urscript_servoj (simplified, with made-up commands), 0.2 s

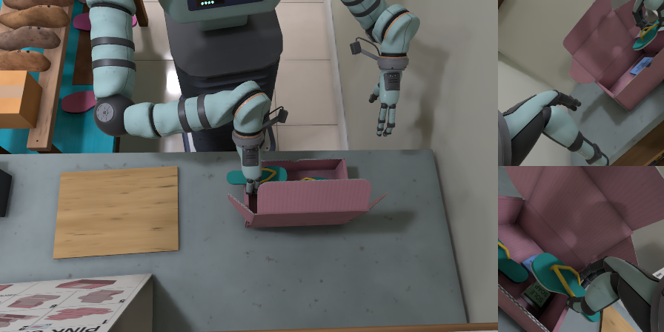R joints 70 27 -56 104 81 -131 130, 502 -19 116, 0 -1 -100, 99 -16 0, 25, tips 12 21 104, 18 59 105, 3 59 105. L joints 16 40 14 139 81 -118 59, 421 301 160, 20 -2 -98, -97 14 -21, 81, tips 13 11 103, 18 -89 104, 4 -90 105. Torso joints 263. Base. Camera 771 -115 981, -32 10 -94, 20 98 4
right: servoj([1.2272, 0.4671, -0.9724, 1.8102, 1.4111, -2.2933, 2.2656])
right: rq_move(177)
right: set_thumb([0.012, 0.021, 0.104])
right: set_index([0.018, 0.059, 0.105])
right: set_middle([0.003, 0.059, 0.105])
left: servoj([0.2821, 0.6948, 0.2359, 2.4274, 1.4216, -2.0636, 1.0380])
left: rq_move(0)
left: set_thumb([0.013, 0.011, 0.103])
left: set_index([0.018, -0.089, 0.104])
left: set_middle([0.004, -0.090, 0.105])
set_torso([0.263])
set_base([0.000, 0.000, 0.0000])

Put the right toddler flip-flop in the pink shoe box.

right: servoj([1.2841, 0.3418, -0.9741, 1.5774, 1.2858, -2.1490, 2.1208])
right: rq_move(223)
right: set_thumb([0.015, 0.040, 0.098])
right: set_index([0.017, 0.046, 0.101])
right: set_middle([0.003, 0.051, 0.102])
left: servoj([0.2812, 0.6940, 0.2373, 2.4274, 1.4222, -2.0622, 1.0362])
left: set_index([0.018, -0.090, 0.104])
